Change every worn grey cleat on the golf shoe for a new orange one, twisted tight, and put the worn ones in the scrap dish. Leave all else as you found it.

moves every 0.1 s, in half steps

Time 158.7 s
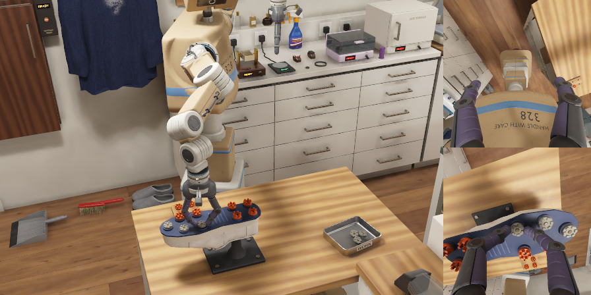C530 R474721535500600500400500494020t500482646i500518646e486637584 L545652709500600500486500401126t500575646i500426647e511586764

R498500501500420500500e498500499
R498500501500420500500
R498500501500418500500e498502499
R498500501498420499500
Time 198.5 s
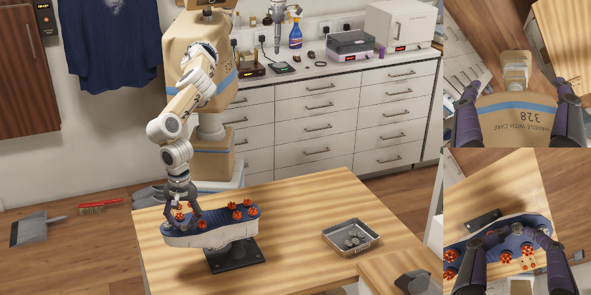C530 R462721531500600500400500507018t500483645i500517646e473638582 L545652709500600500486500401126t500575646i500426647e511586765

R498502506500418500500e494508500
R499502504500420500500e494502500
R499504504501420498500e494502500
R496502505501418498500
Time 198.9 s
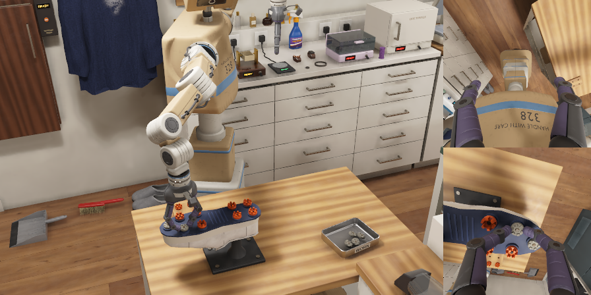C530 R461721531500600500414500449018t500483645i500517646e473638583 L545652709500600500486500401126t500575646i500426647e511587764

R498502506500420500500e494508498
R499504504500418500500e500502500 Le501500496
R499504504500420500500
R496502505500422500500e494508498
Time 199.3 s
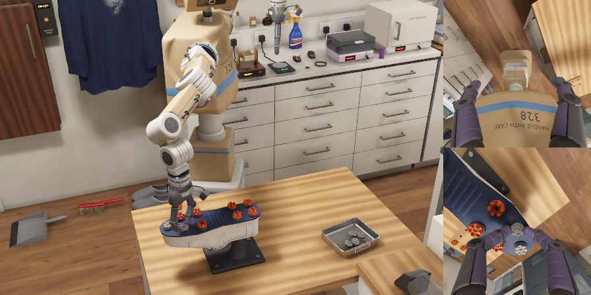C530 R460721530500600500458500409018t500482645i500518646e473639582 L545652709500600500486500401126t500575646i500426647e511587764

R497504503500432500500 Le499500496
R497504503501448498500e496502501
R496502505501472498500
R498502506500490500500
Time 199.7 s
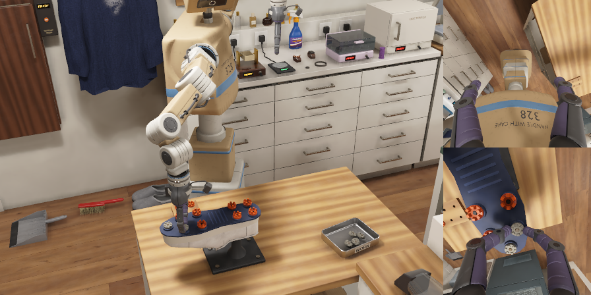C530 R460721530500600500495500400019t500482645i500518646e473638583 L545652709500600500486500401126t500575646i500426647e510588764

hold
hold
R499496504
hold
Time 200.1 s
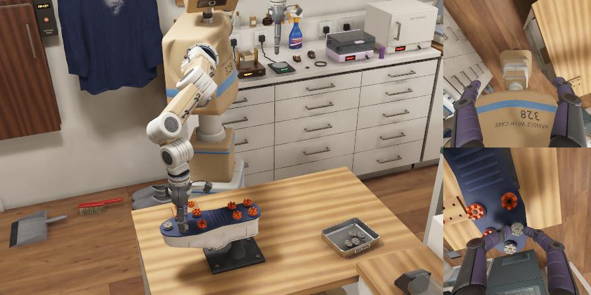C530 R460720530500600500496500400018t500482646i500518646e474638583 L545652709500600500486500401126t500575646i500426647e511587764

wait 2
R499496504
hold
Rt500507498
hold
Ri500492498
R498500506t500503499i500496499
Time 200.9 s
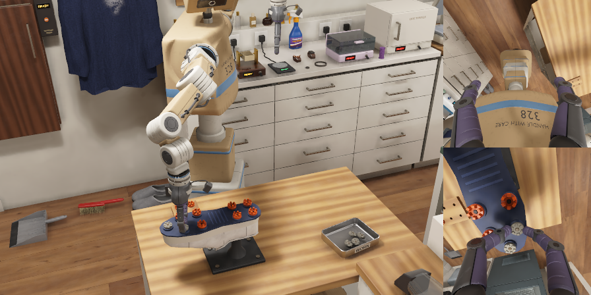C530 R460720529500600500496500400018t500483646i500517646e474638583 L545652709500600500486500401126t500575646i500426647e511587765

R497504503t500499500i500500499
R497506503t500497500i500502500
Rt500497500i500502500
hold
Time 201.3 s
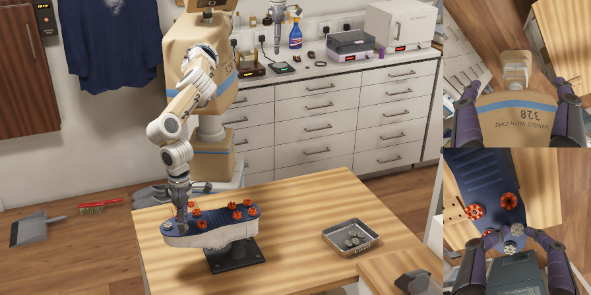C530 R460721529500600500496500400024t500480646i500520646e474638583 L545652709500600500486500401126t500575646i500426647e511587765

hold
hold
hold
hold
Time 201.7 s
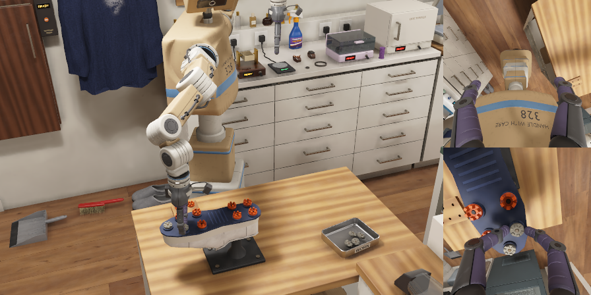C530 R460721529500600500496500400025t500479646i500520646e474638583 L545652709500600500486500401126t500575646i500426647e511587765

hold
R500498506
hold
hold
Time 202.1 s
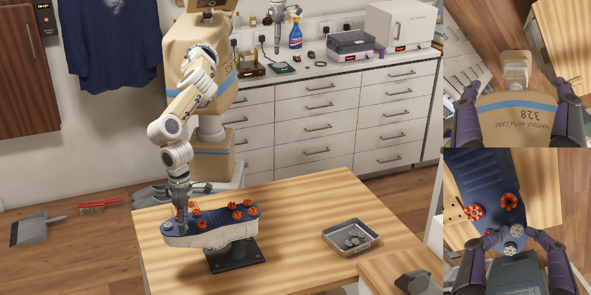C530 R460722530500600500496500400025t500479646i500520646e474638583 L545652709500600500486500401126t500575646i500426647e511587765

hold
hold
Rt500501500
Rt500505500i500496500
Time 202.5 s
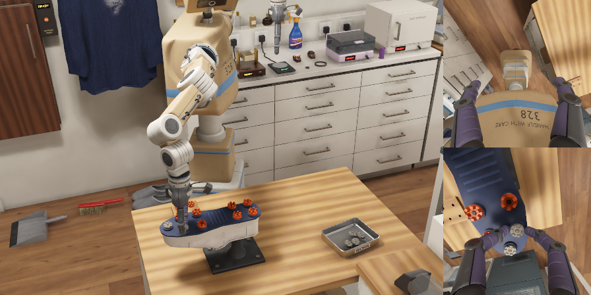C530 R460722530500600500496500400024t500479646i500520646e474638583 L545652709500600500486500401126t500575646i500426647e511587765

hold
Rt500501500i500499500
Rt500505498i500490497
Rt500511495i500481492
Rt500516493i500476489
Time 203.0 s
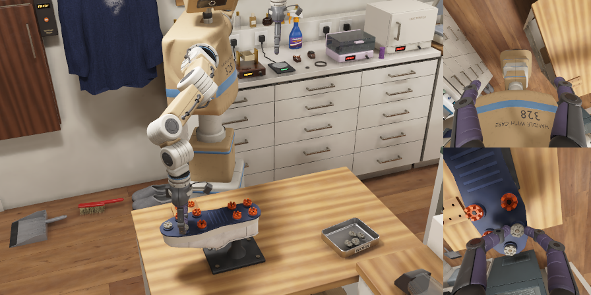C530 R460722530500600500496500400020t500481646i500518646e474638583 L545652709500600500486500401126t500575646i500426647e511587765

Ri500478490
Rt500516493i500477490
Rt500516494
hold
R499494504
R499492504
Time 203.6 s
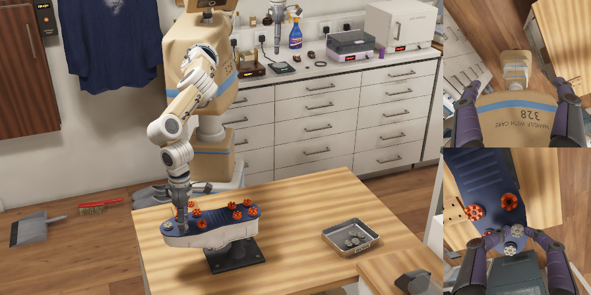C530 R460721530500600500496500400019t500482646i500518646e474638583 L545652709500600500486500401126t500575646i500426647e511587765

hold
R496492505
R496490505
R499490504
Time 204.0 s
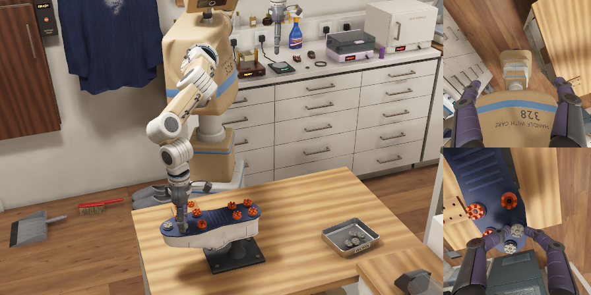C530 R460720530500600500496500400019t500482646i500518646e474638583 L545652709500600500486500401126t500575646i500426647e511587765

R499490504
R498490506
R498490506
hold
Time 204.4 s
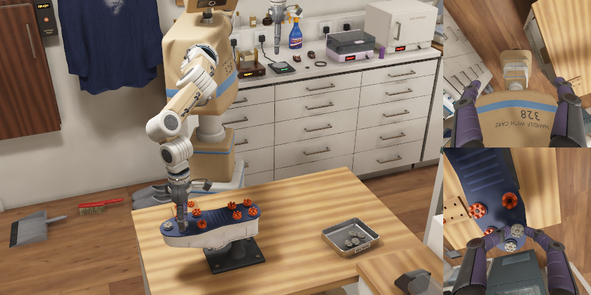C530 R460719530500600500496500400019t500482646i500518646e474637583 L545652709500600500486500401126t500575646i500426647e511587765

hold
R499494504
R499478504t500515494i500478491
R502462507t500514495i500479492e494476505
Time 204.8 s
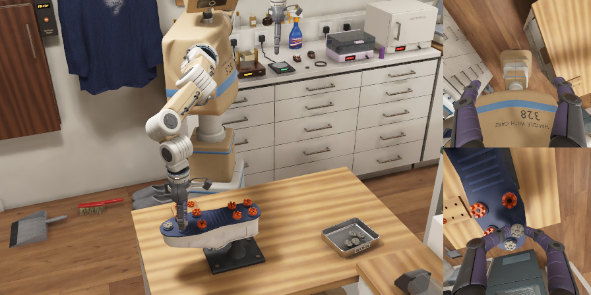C530 R460717529500600500496500400019t500482646i500518646e474636583 L545652709500600500486501401126t500575646i500426647e511587765

R517456513499502498500i500480492
R536460521499506496500
R557474527498506493500t500513495e545464517
R570490533499508489500
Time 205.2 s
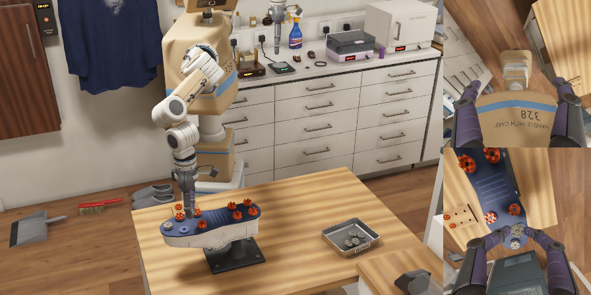C530 R468710532503600499493499400019t500482646i500518646e481627586 L545652709500600500486500401126t500575646i500426647e511588765

R577496537499508489500
R577496537497508489500i500481493
R577498537497508489500
R577498535499508489500e547480526
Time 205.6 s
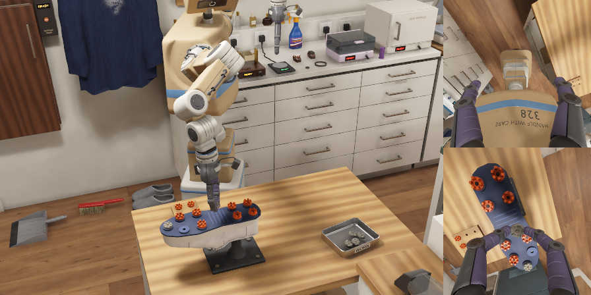C530 R486710540511599496487498401019t500482646i500518646e496623592 L545652709500600501486501401126t500575646i500426647e510588764

R578498533499508489500
R578498533497510489500
R577498535497510489500
R577498535497508489500
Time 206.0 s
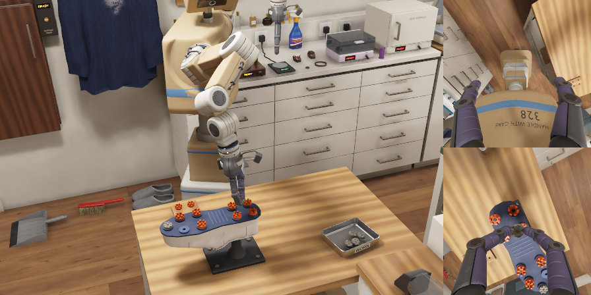C530 R503711547518598493480497402019t500482646i500518646e506619599 L545652709500600501486501401126t500575646i500426647e510587765

R576498532497508489500
R576496532499508489500
R575496534499508489500
R575498534497508489500e530492534
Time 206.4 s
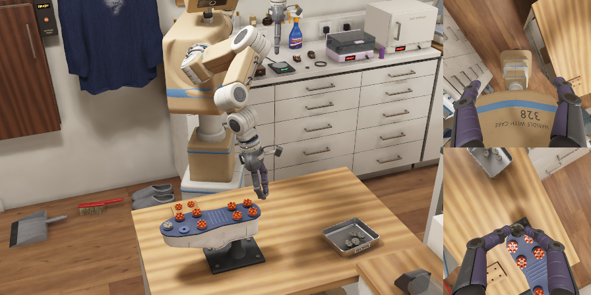C530 R521711553525596490473497404019t500482646i500518646e514617607 L545652709500600501486501401126t500575646i500426647e510587765

R576506532497508489500
R573514527497508489500
R571528522496508491500
R568538517496506491500
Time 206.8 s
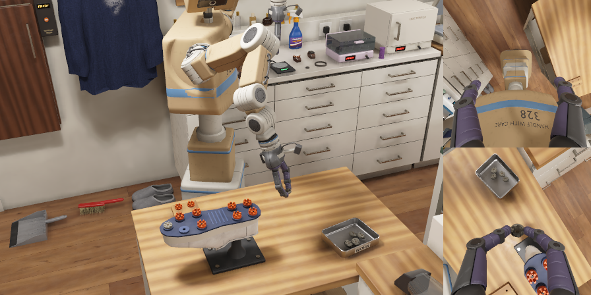C530 R538715559532594486467497406019t500482646i500518646e522619613 L545652709500600500486500401126t500575646i500426647e510587764

R565542513496506491500
R564544510498508491500
R564546510496508491500
R566546511496506491500
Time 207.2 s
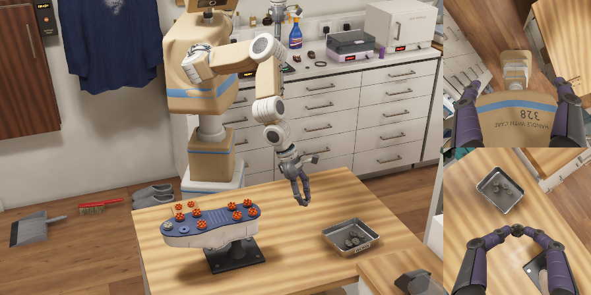C530 R552726561536592483462498408019t500482646i500518646e527627615 L545652709500600500486500401126t500575646i500426647e510587765

R566546511496506491500e531564515
R566548509496508491500e538578528
R568548511496508491500e537584531
R565546513496506491500 Le502502494
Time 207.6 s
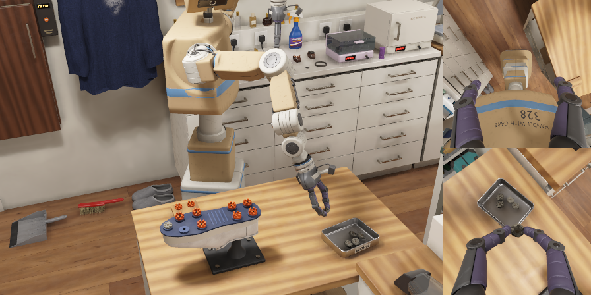C530 R568737563541589480457499410019t500482646i500518646e535642621 L545652709500600500486500401126t500575646i500426647e511586765

R561548511496506491500e512568516
R560552509496506491500e510576515 Le500510494
R546556507496506493500e503580511
R529562506e493578504
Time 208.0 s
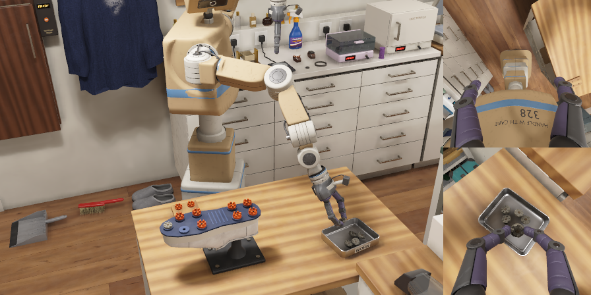C530 R581750564545586476453500412019t500482646i500518646e537657624 L545651709500600500486500401126t500575646i500426647e510587765

R513560504
R502540501499500498500
R496518501
hold
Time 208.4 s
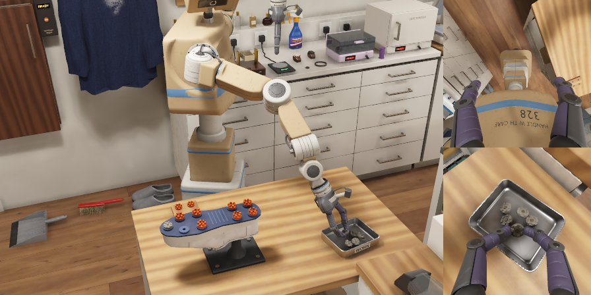C530 R583760565546586476452501412019t500482646i500518646e535667623 L545652709500600500486500401126t500575646i500426647e510587765

hold
hold
hold
hold
R496496501
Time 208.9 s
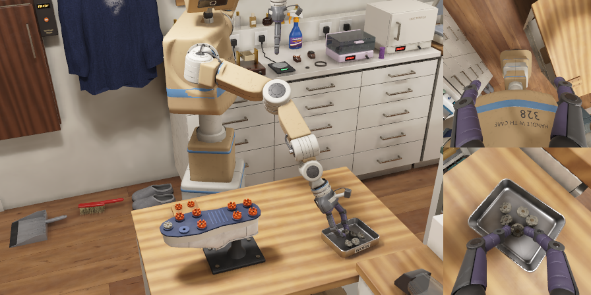C530 R583760565546586476453501412019t500482646i500518646e535667623 L545652709500600500486500401126t500575646i500426647e510587764

hold
hold
R498496501
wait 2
Rt500506498i500490497
Rt500499500i500499500
Rt500498500i500502500
Rt500496500i500504500
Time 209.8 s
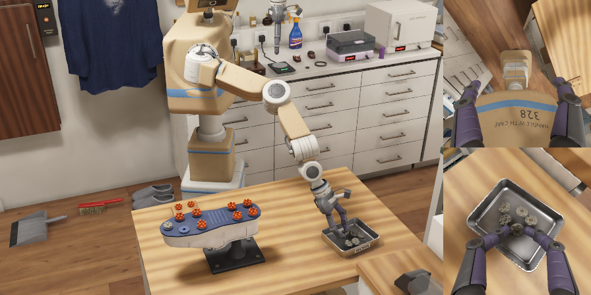C530 R583760564546586476452500412022t500480646i500519647e534667623 L545652709500600500486500401126t500575646i500426647e510587765

Rt500494500i500507500
Rt500494500i500507500
Ri500504500
hold
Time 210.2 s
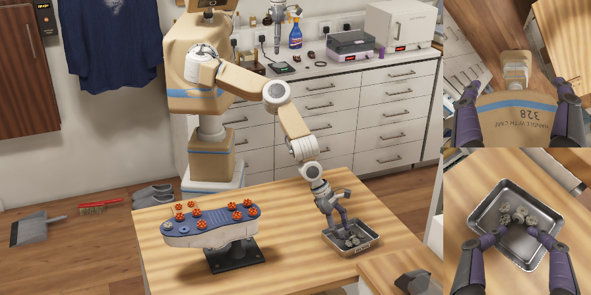C530 R583760564546586476453500412035t500474646i500526647e534667623 L545652709500600500486500401126t500575646i500426647e510587765

hold
hold
hold
hold
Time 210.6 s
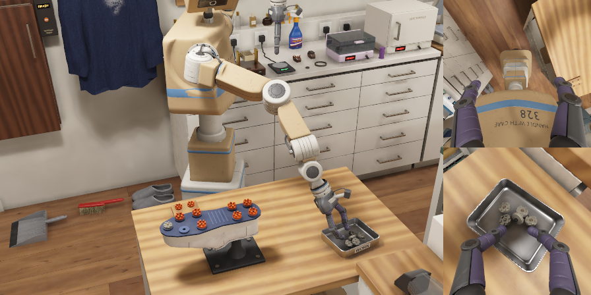C530 R583760564546586476453500412036t500473646i500526647e534667623 L545652709500600500486500401126t500575646i500426647e510587764

hold
R497478503
R497460503
R494444505
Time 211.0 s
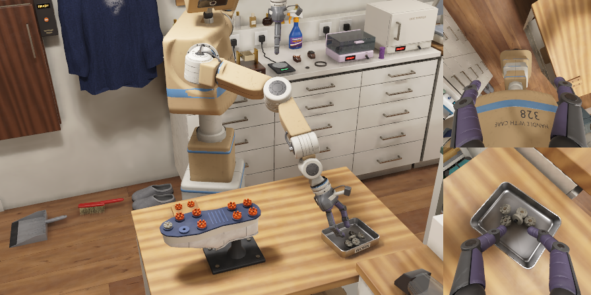C530 R583756564546585476452501412036t500473646i500526647e536664624 L545652709500600500486501401126t500575646i500426647e510587765

R490434507
R476444512501500502500
R461460518503500505500
R445478526504500507500
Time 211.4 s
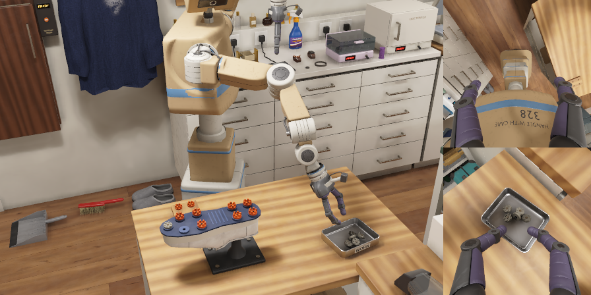C530 R578745566545586476452501412036t500473646i500526647e539655629 L545652709500600501486501401126t500575646i500426647e510587764

R433490531504500507500
R430496532504500507500
R430498532505502510500
R426498533505502510500
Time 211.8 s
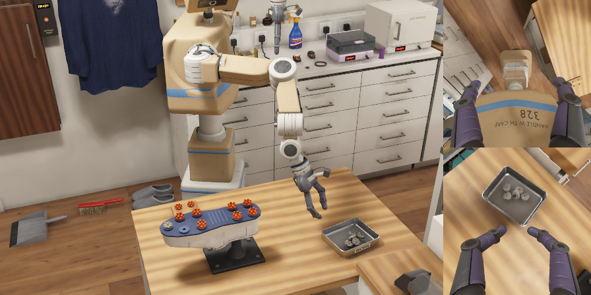C530 R563744573540589478452500412036t500473646i500526647e541652634 L545652709500600501486501401126t500575646i500426647e510587764

R429496531505500510500
R429496531505500510500
R429498530506500508500
R427498531506500508500e498496493
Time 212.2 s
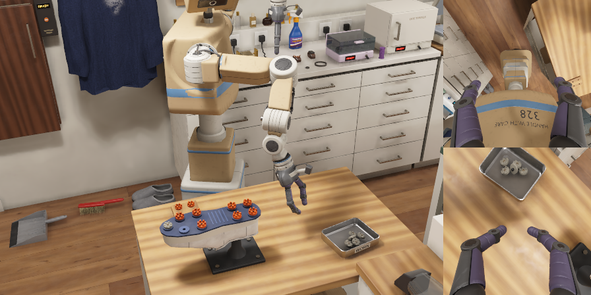C530 R548744579534592481451500413036t500473646i500526647e541652635 L545652709500600500486501401126t500575646i500426647e510587764

R429498531505500510500 Le502504494
R426498533505500510500e496498491
R428498533506502508500 Le497510495
R427494531506502508500e493488479
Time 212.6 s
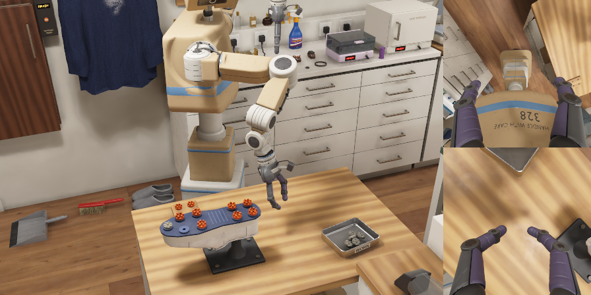C530 R533744586529594484451501413036t500473646i500526647e541651634 L545651709500600500486500401126t500575646i500426647e511586765

R428498533505500510500e489480472 Le498514493
R430496532505500510500
R428500533505500510500e488492469
R429492530506500508500e481478457 Le501500496
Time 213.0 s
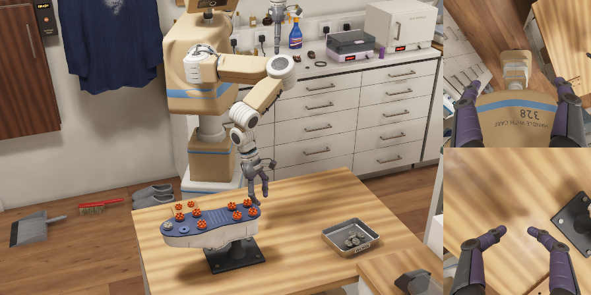C530 R517744592522597487450500413036t500473646i500526647e538648627 L545652709500600500486500401126t500575646i500426647e510588764

R429496530506502508500e478480454
R428498527506502508500
R428502527506500508500
R426504525504500509500e467498447
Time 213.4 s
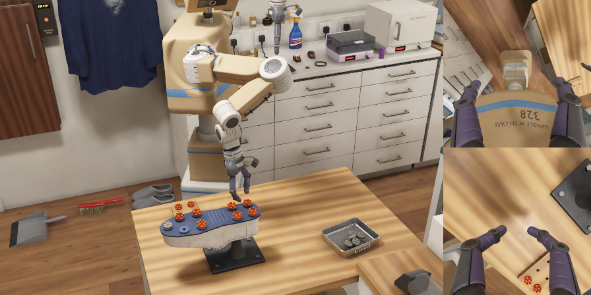C530 R502744598517598491450501414036t500473646i500526647e533646616 L545652709500600500486500401126t500575646i500426647e510587764

R428504525504500509500
R426504526506502508500
R426504525506502508500e455516447
R426504525506500508500 Le498510493
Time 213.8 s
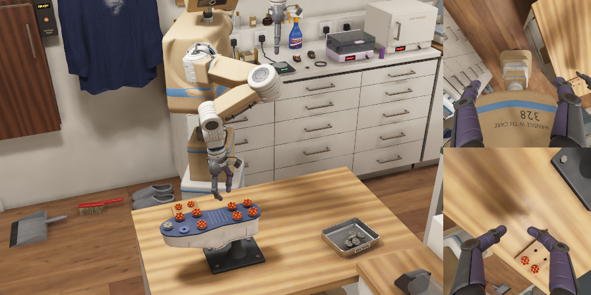C530 R486746603511599494449500414036t500473646i500526647e523648604 L545652709500600500486500401126t500575646i500426647e510588764

R426504525506500508500
R427502523504500509500e446514455
R426504525504500509500e436504455 Le502502494
R430506526504502507500
